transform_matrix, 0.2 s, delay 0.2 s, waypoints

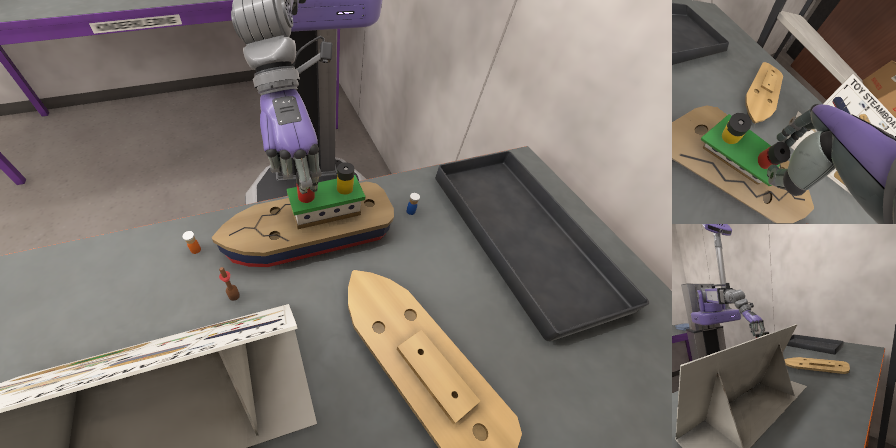R 678 -56 171, -2 1 -100, 99 15 -1, 38, tips 15 21 122, 24 74 123, 7 74 123, -8 31 78, -18 32 68. Base. Camera 1102 -80 574, -61 11 -79, 17 99 1
matrix: -0.153 0.988 -0.017 0.678 0.988 0.153 0.009 -0.056 0.012 -0.015 -1.000 0.171; gripper: 0.038; thumb: 0.015 0.021 0.122; index: 0.024 0.074 0.123; middle: 0.007 0.074 0.123; ring: -0.008 0.031 0.078; little: -0.018 0.032 0.068
base: 0.000 0.000 0.000

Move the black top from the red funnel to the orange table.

matrix: 0.650 0.760 0.001 0.679 0.760 -0.650 0.002 -0.054 0.002 -0.001 -1.000 0.172; gripper: 0.037; index: 0.023 0.075 0.123; middle: 0.007 0.074 0.122; little: -0.018 0.033 0.070
